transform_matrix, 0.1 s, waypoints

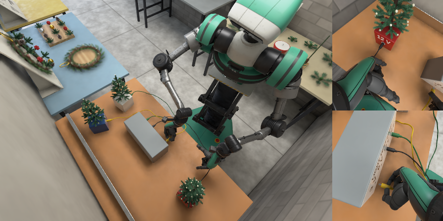R 538 -83 810, 53 40 -75, -21 -79 -57, 1, tips 18 34 106, 19 56 108, 6 45 63, -10 43 55, -22 42 51. L 534 104 857, -1 -71 -71, -67 -52 53, 70, tips 15 12 123, 15 -103 124, 7 -43 74, -10 -40 66, -21 -39 59. Base. Camera 865 129 1776, -42 -31 -85, -62 78 2
right matrix: 0.819 -0.213 0.534 0.538 -0.464 -0.793 0.396 -0.083 0.339 -0.572 -0.747 0.810; gripper: 0.001; thumb: 0.018 0.034 0.106; index: 0.019 0.056 0.108; middle: 0.006 0.045 0.063; ring: -0.010 0.043 0.055; little: -0.022 0.042 0.051
left matrix: 0.742 -0.670 -0.009 0.534 -0.480 -0.521 -0.706 0.104 0.468 0.529 -0.708 0.857; gripper: 0.070; thumb: 0.015 0.012 0.123; index: 0.015 -0.103 0.124; middle: 0.007 -0.043 0.074; ring: -0.010 -0.040 0.066; little: -0.021 -0.039 0.059
base: 0.000 0.000 0.000

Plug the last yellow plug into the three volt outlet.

right matrix: 0.822 -0.215 0.528 0.544 -0.463 -0.792 0.398 -0.085 0.332 -0.571 -0.751 0.812; thumb: 0.019 0.042 0.103; index: 0.020 0.047 0.103; ring: -0.010 0.043 0.056; little: -0.021 0.042 0.051
left matrix: 0.736 -0.677 -0.013 0.533 -0.491 -0.520 -0.699 0.104 0.466 0.521 -0.715 0.857; gripper: 0.071; thumb: 0.015 0.012 0.124; index: 0.015 -0.105 0.124; ring: -0.010 -0.041 0.066; little: -0.022 -0.039 0.058
base: 0.000 0.001 0.000
